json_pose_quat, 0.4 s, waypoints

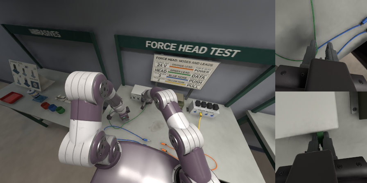R 551 89 907, 35 0 -94, 1 -100 0, 14. L 309 197 995, 13 -16 -98, -79 -62 0, 26. Base. Camera 17 25 1638, 65 19 -73, 29 -96 0
{"right": {"position": [0.551, 0.089, 0.907], "rotation": [0.001, 0.984, 0.004, 0.180], "gripper": 0.014}, "left": {"position": [0.309, 0.197, 0.995], "rotation": [0.043, 0.895, -0.435, 0.093], "gripper": 0.026}, "base": [0.000, 0.000, 0.000]}

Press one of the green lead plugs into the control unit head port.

{"right": {"position": [0.565, 0.089, 0.906], "rotation": [0.001, 0.983, 0.003, 0.182], "gripper": 0.000}, "left": {"rotation": [0.043, 0.895, -0.435, 0.092]}}
